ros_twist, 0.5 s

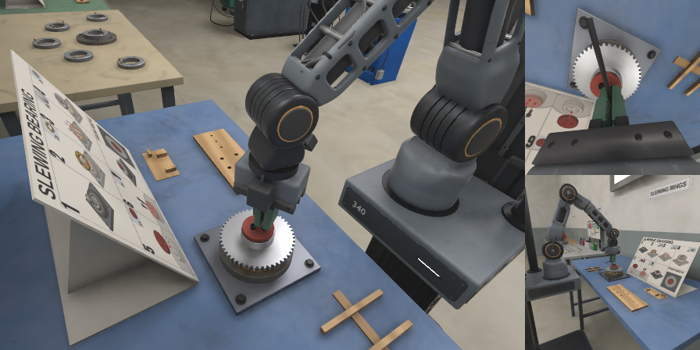R 427 -57 112, 0 -1 -100, -52 86 -1, 5. Base. Camera 652 214 482, -47 -61 -63, -83 55 8

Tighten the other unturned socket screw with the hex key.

twist: {linear: {x: 0.000, y: 0.000, z: 0.008}, angular: {x: 0.00, y: 0.00, z: 0.08}}
gripper: {position: 0.000}
cmd_vel: {linear: {x: 0.000, y: 0.000}, angular: {z: 0.000}}
